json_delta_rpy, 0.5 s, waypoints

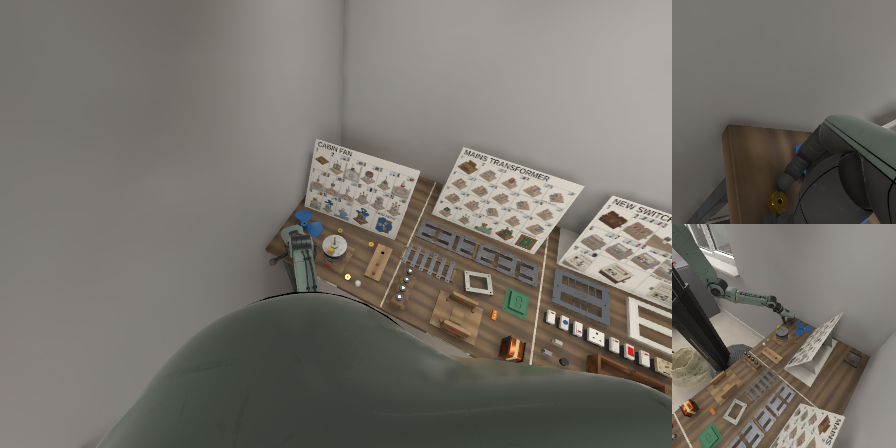R 632 -10 19, 0 0 -100, 100 7 0, 16, tips 19 32 149, 20 81 150, 8 52 89, -13 48 80. Base. Head -17 57. Camera 96 -21 1001, 52 -16 -84, -30 -95 0

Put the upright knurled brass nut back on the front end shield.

{"arm": {"position": {"x": 0.6, "y": -0.1, "z": -0.1}, "grip": 0.05, "thumb": {"thumb_x": 0.1, "thumb_y": 7.7, "thumb_z": 0.0}, "index": {"index_x": 1.2, "index_y": -8.6, "index_z": 0.2}, "middle": {"middle_x": 0.0, "middle_y": 0.3, "middle_z": -0.1}, "ring": {"ring_x": 0.0, "ring_y": 0.0, "ring_z": 0.1}}, "base": {"forward": 0.1, "left": 0.0, "turn_left": 0.0}}
